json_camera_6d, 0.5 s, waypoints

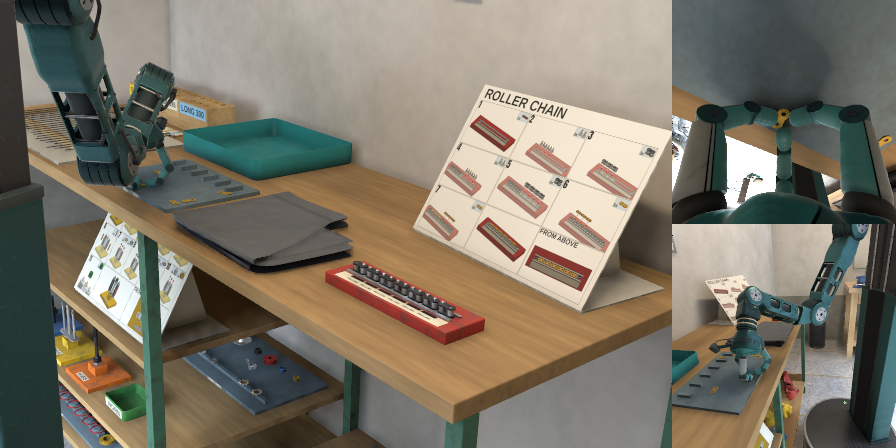R -405 -74 1820, -3 94 33, 66 27 -70, 15, tips 0 -16 136, 14 8 136, -14 8 136. Base. Camera 551, 3 -94 -33
{"arm": {"position": [-0.405, -0.074, 1.820], "rotation": [0.752, -0.197, 0.628, 0.658, 0.268, -0.704], "gripper": 0.015, "thumb": [0.000, -0.016, 0.136], "index": [0.014, 0.008, 0.136], "middle": [-0.014, 0.008, 0.136]}, "base": [0.000, 0.000, 0.000]}

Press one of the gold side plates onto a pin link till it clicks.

{"arm": {"position": [-0.376, -0.086, 1.786], "rotation": [0.821, -0.169, 0.545, 0.570, 0.286, -0.770], "gripper": 0.000, "thumb": [0.000, -0.015, 0.135], "index": [0.012, 0.007, 0.134], "middle": [-0.011, 0.006, 0.134]}, "base": [0.000, 0.000, 0.000]}
